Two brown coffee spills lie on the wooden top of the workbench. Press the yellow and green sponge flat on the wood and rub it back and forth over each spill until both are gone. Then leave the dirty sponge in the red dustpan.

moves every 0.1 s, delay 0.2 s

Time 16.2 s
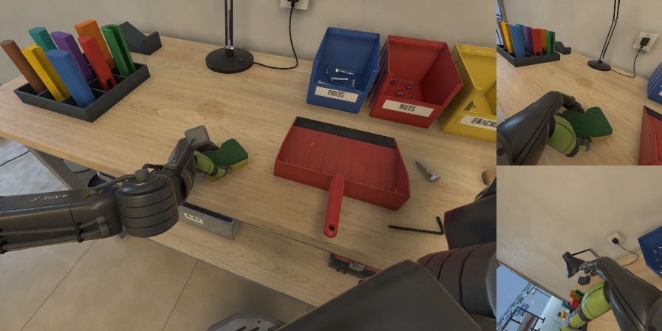C549 R508496336405504530530503595096t515488623i521606624m504606625r487607622l472604602e601541315 L485593333558568546558505419045t515485625i524425626m506424626r490459565l478460558e398563271

L478500535e493495495
L479500532e496495497
L485500523e498497499
L497500506e502499502
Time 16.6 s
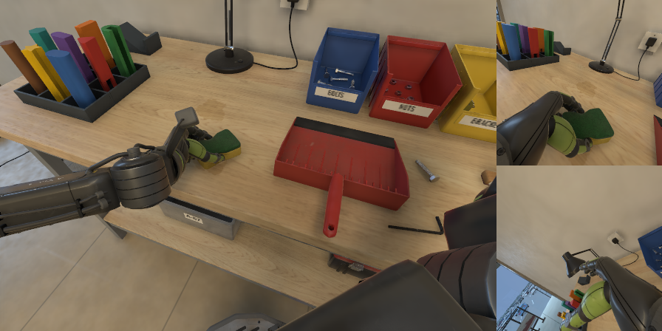C549 R508496336405504530530503595096t515488623i521606624m504606625r487607622l472604602e601541315 L479594344558568545558505418045t516486625i524426626m506425626r490459565l478460558e396562270

L509500490e505502504
L520500475e507504506
L525500466e511506508
L523500468e511506508
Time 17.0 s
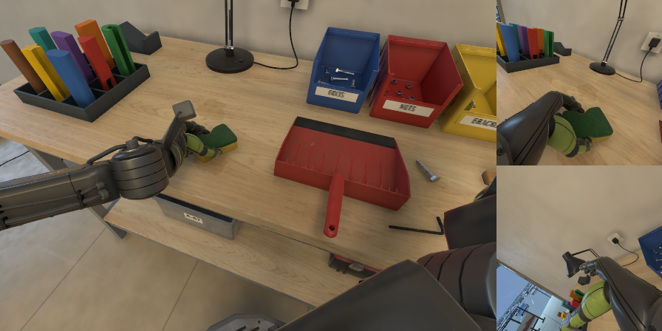C549 R508496336405504530530503595096t515488623i521606624m504606625r487607622l472604602e601541315 L479593345558568546558505419045t516485625i524425626m506424626r490459565l478460558e396561270

L517500476e509503507
L509500487
L503500495
hold
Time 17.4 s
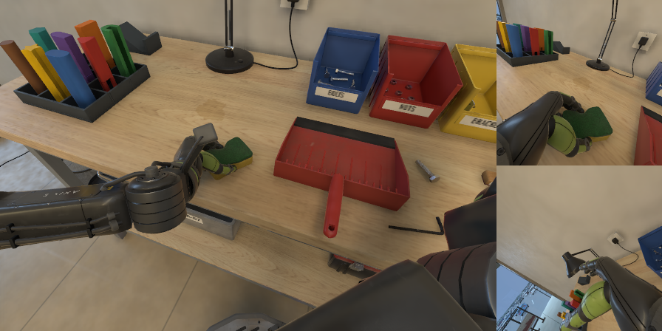C549 R508496336405504530530503595096t515488623i521606624m504606625r487607622l472604602e601541315 L487593334558567546558505419045t516484625i524425626m506424626r490459565l478460558e399563273

hold
L503492498
L505483499500501500500
L507471500500502500500
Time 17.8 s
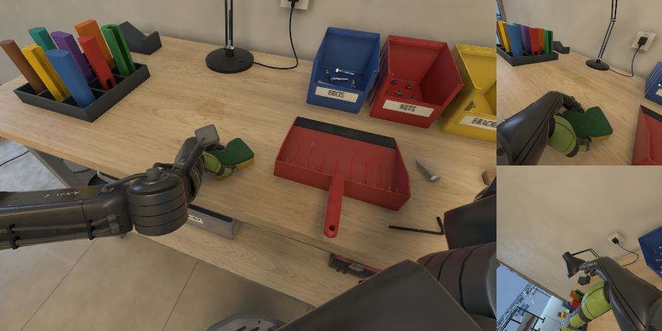C549 R508496336405504530530503595096t515488623i521606624m504606625r487607622l472604602e601541315 L488593333558568546558505419045t515484625i524425626m506424626r490459565l478460558e400563273

L510463501500503500500e506475507
L519460502500506500500e512473510
L530463503500509500500e518476512
L540476505500511500500e524484515
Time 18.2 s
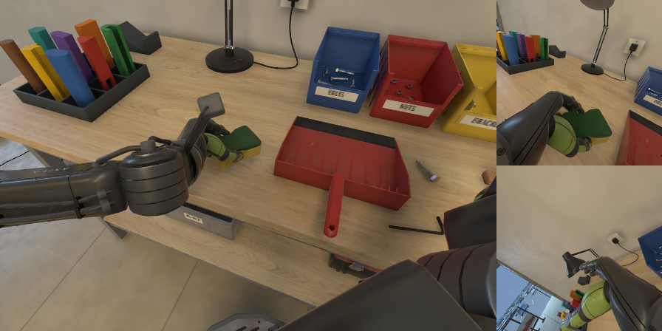C549 R508495336405504530530503595096t515488623i521606624m504606625r487607622l472604602e601540315 L492580334559568543555505417045t515485625i524425626m506424626r490459565l478460558e402556275

L546489506500513500500e529492516
L549497506500514500500e532501516
L549499506501514500500e531500514
L549501506501514500500e532491512
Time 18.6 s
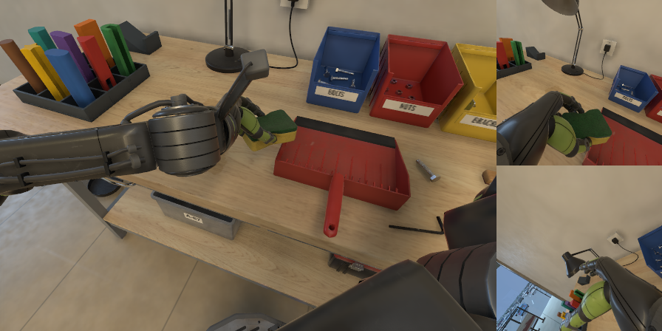C549 R508495336405504530530503595096t515488623i521606624m504606625r487607622l472604602e601541315 L510572336566568532539504408045t515485625i524426626m506424626r490459565l478460558e411549281

L549501506500514500500e535487511
L547500506500514500500e533490509
L543501505500513500500e534498508
L536501504501510500500e531501506
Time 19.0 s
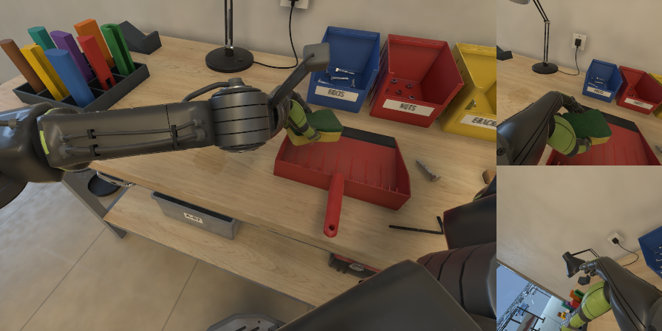C549 R508496336405504530530503595096t515488623i521606624m504606625r487607622l472604602e601540315 L534574339571569515517504401045t515485625i524426626m506424626r490459565l478460558e429546288

L529500503501508500500e526501504
L521500503501506500500e519499502
L515499502500505500500e513500501
L507499500
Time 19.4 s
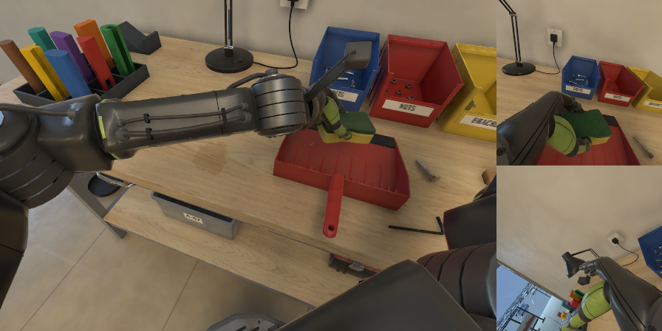C549 R507495335405504530530503595096t515488623i521606624m504606625r487607622l472604602e600540315 L547574340572569506504505400045t515485625i524426626m506424626r490459565l478460558e440545290

hold
hold
hold
L500505498
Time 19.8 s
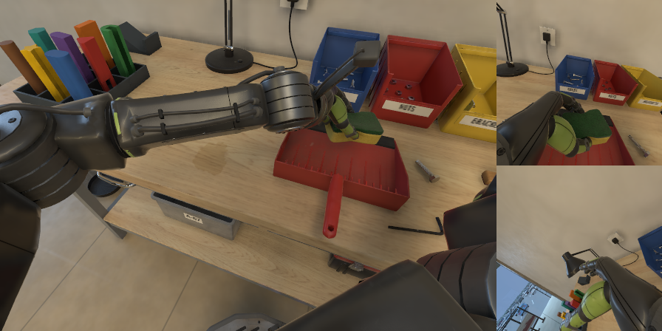C549 R507496335405504530530503595096t515488623i521606624m504606625r487607622l472604602e601540315 L549574341572569504501504400045t515485625i524426626m506424626r490459565l478460558e441546290

L500512499501500501500
L500520499501500502500
L499524499
L499524498500499502500
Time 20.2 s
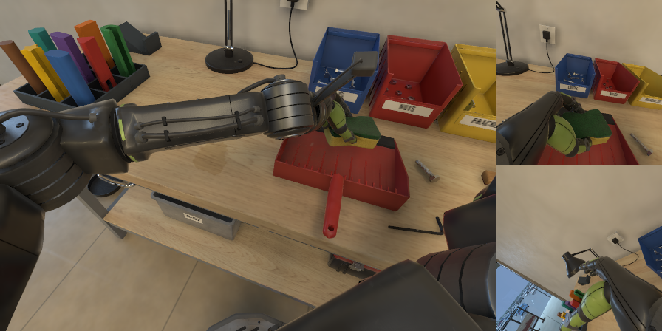C549 R508496335405504530530503595096t515488623i521606624m504606625r487607622l472604602e601540315 L550580341571570504501505400045t515485625i524426626m506424626r490459565l478460558e442549290

L499521499500499502500
L499516499501500502500e504516500
L499511499e503515500
L499505499e503509500
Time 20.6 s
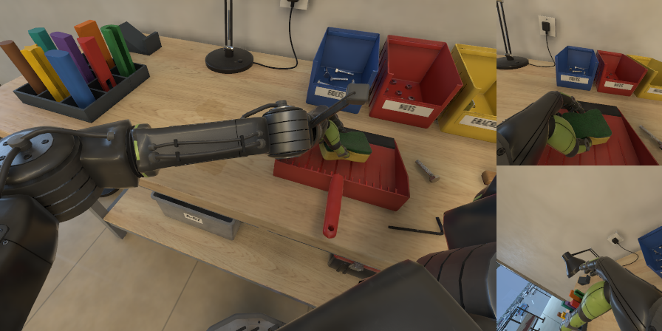C549 R508496335405504530530503595096t515488623i521606624m504606625r487607622l472604602e601540315 L549589341569572505501506400045t515485625i524426626m506424626r490459565l478460558e443555290

hold
hold
hold
hold
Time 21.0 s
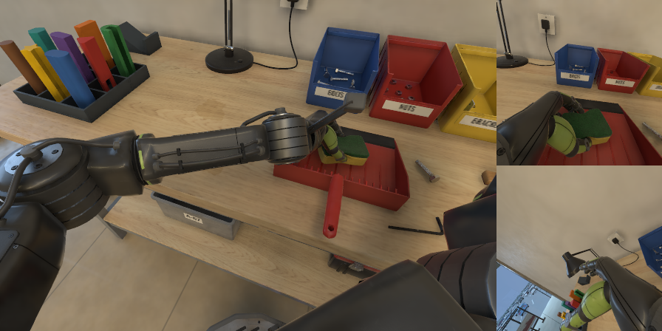C549 R507496335405504530530503595096t515488623i521606624m504606625r487607622l472604602e601540315 L549591341569572505501506400045t515485625i524426626m506424626r490459565l478460558e443557290

Lt500495500i499501500m500503499
Lt500501501i500495501m500497500l501501501
L499499498t500512501i500484501m500486500r500500501
Lt500516499i500480499m500481499
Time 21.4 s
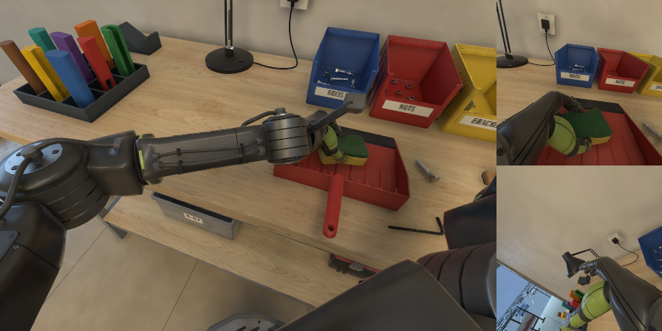C549 R508496336405504530530503595096t515488623i521606624m504606625r487607622l472604602e601540315 L549591341569572505502506400046t515486625i524425626m506424626r490459565l478460558e443557290

Lt500515498i500484498m500484498
Lt500508499i500492499m500492499
Li500498500
hold
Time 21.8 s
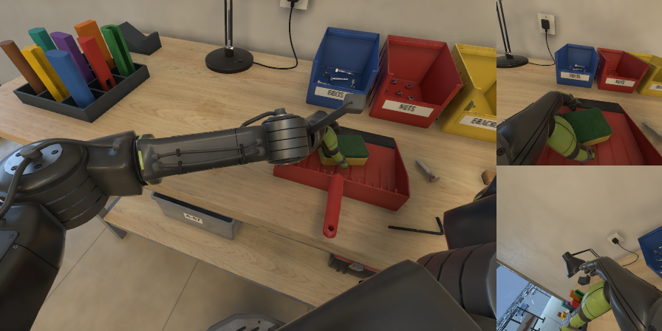C549 R508496335405504530530503595096t515488623i521606624m504606625r487607622l472604602e601540315 L549591341569572505501506400086t515504624i524403625m506403625r490460566l479461559e442558290

hold
hold
hold
hold
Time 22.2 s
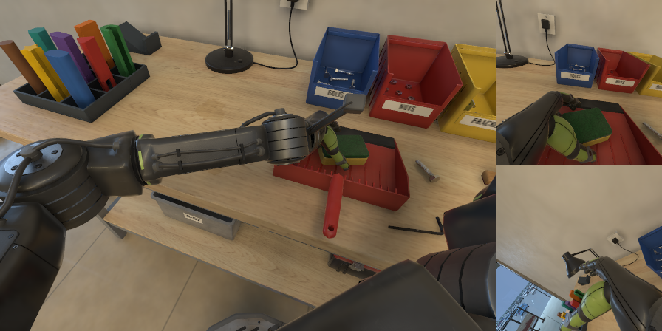C549 R508496335405504530530503595096t515488623i521606624m504606625r487607622l472604602e601540315 L549591341569572505501506400087t515504624i524403626m506402625r490460566l479461559e442558290

hold
hold
hold
hold
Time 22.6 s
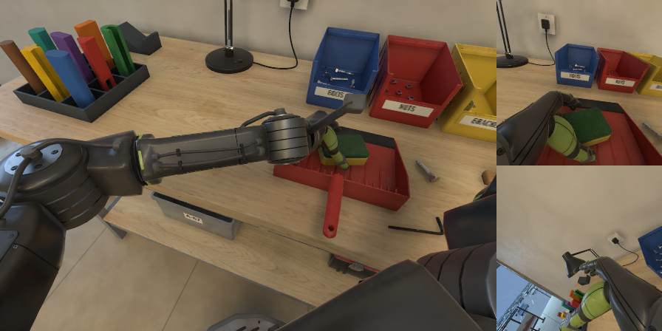C549 R507496335405504530530503595096t515488623i521606624m504606625r487607622l472604602e601540315 L549591341569572505501506400087t515504624i524403626m506402625r490460566l479461559e442558290

L500497499
L500490499
L499482499500500499500
L499472498
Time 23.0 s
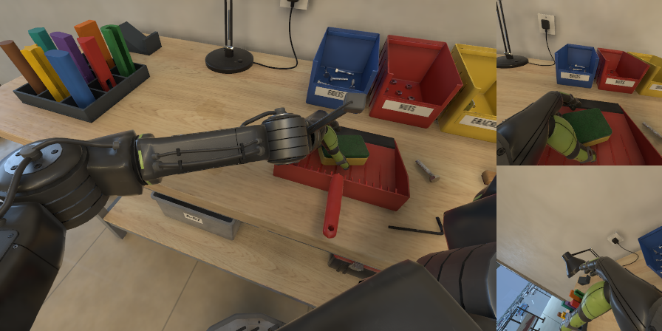C549 R507496335405504530530503595096t515488623i521606624m504606625r487607622l472604602e601540315 L549590341569572505501506400086t515504624i524403626m506402625r490460566l479461559e443557290

L496466497499500498500
L487465491e485475498
L477468486500501497500e473468495
L469474481500501496500e466477493
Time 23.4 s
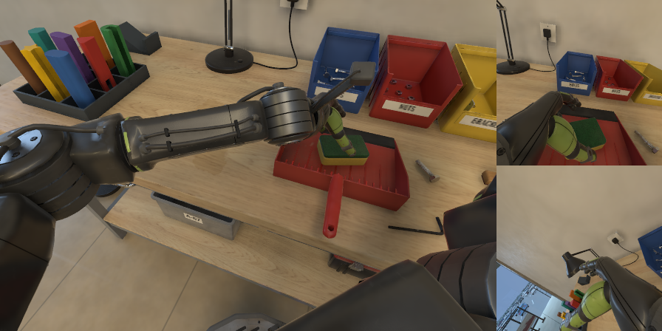C549 R508496335405504530530503595096t515488623i521606624m504606625r487607622l472604602e601540315 L548579340570571505502505400086t515504624i524403626m506402625r490459566l479461559e441552290

L465481478500500496500e463489491
L465485478500500497500e461489488
L467487480500501497500e465491487
L473488483
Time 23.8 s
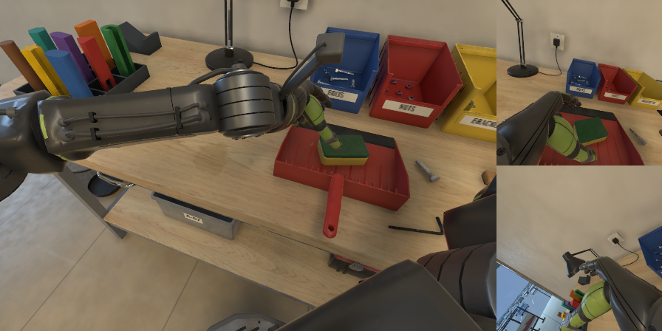C549 R507496335405504530530503595096t515488623i521606624m504606625r487607622l472604602e601540315 L535568332574568505502505400086t515504624i524403626m506402625r490459566l479461559e427543287

L478491485500501498500
L483493489
L488495492500500499500
L494497495
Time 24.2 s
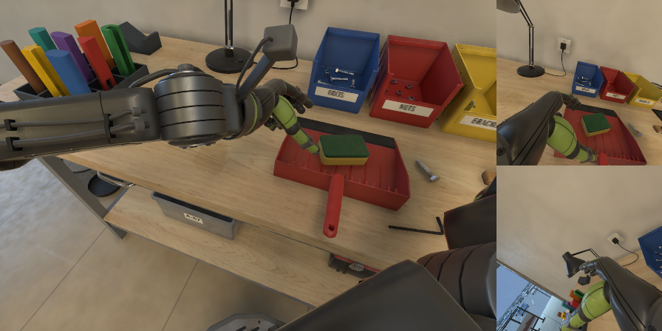C549 R508496336405504530530503595096t515488623i521606624m504606625r487607622l472604602e601541315 L524564326576565504501506400086t515504624i524403626m506402625r490459566l479461559e414541282

hold
L500499499
hold
hold
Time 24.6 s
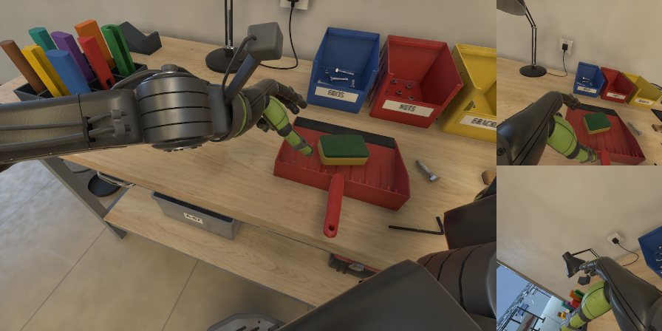C549 R508496336405504530530503595096t515488623i521606624m504606625r487607622l472604602e601541315 L522563325576565505501505400086t515504624i524403626m506402625r490459566l479461559e411541280

hold
hold
hold
hold
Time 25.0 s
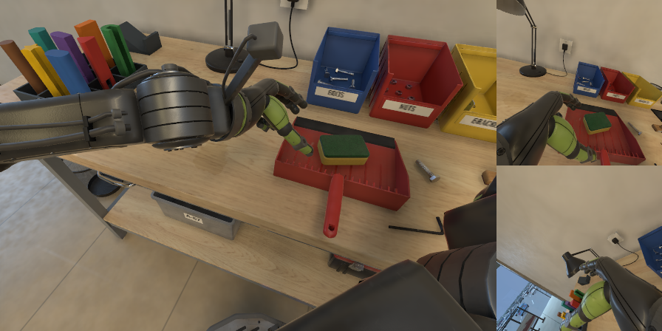C549 R508496336405504530530503595096t515488623i521606624m504606625r487607622l472604602e601541315 L522563325576565504501505400086t515504624i524403626m506402625r490459566l479461559e411541280

hold
hold
hold
hold
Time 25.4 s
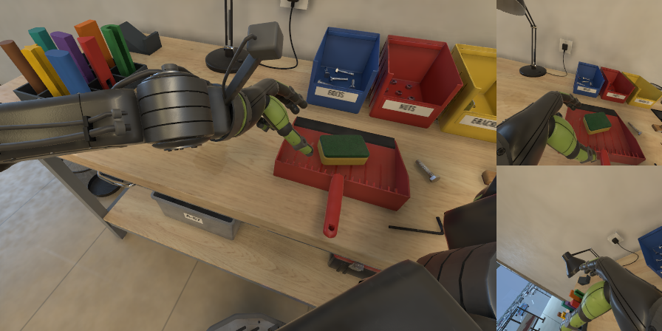C549 R508496336405504530530503595096t515488623i521606624m504606625r487607622l472604602e601541315 L522563325576565504501505400086t515504624i524403626m506402625r490459566l479461559e411541280

hold
hold
hold
hold
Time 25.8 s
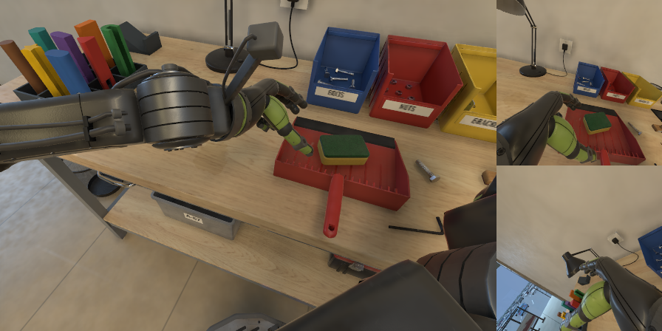C549 R508496336405504530530503595096t515488623i521606624m504606625r487607622l472604602e601541315 L522563325576565504501505400086t515504624i524403626m506402625r490459566l479461559e411541280

done
